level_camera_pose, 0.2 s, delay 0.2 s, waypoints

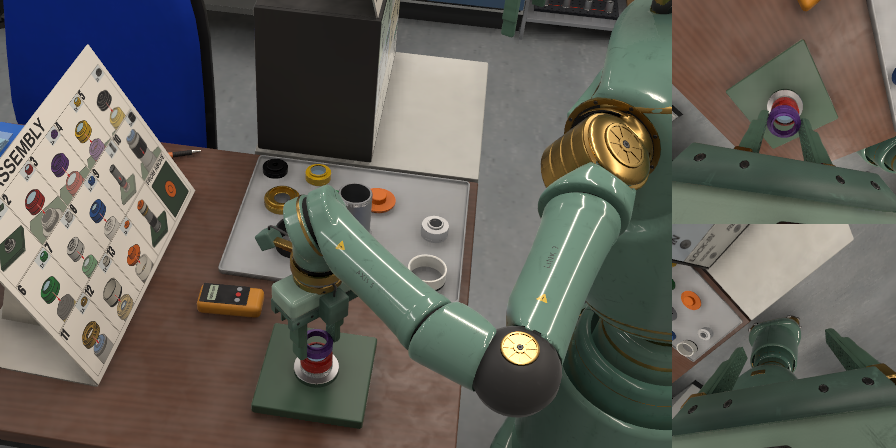R 333 769 1370, 0 100 0, 54 0 84, 110. L 4 949 814, 0 100 0, 80 0 60, 43. Base. Camera 1032, 2 67 74, 100 -3 0
R583692592500600500554500584110 L501737453500600500580500560043 B500500500

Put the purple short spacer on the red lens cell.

L501739453500600500580500560037 B500500499
